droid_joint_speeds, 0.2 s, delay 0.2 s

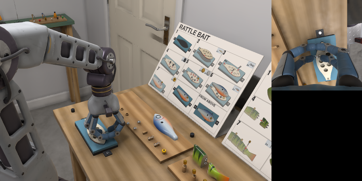R joints -35 -15 134 -6 67 -133, 544 125 31, -2 -14 -99, -99 17 0, 0, tips 18 -8 130, 18 4 131, -18 17 131, -18 -16 130. Torso joints 175. Camera 292 -506 589, 43 75 -50, 87 -49 0

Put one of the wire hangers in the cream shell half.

[0.01, 0.01, 0.02, 0.00, -0.03, 0.00, 1.00, 0.000, 0.000, 0.000, 0.000, 0.000, 0.000, 0.000, 0.000, 0.000, 0.000, 0.000, 0.000, 0.000]
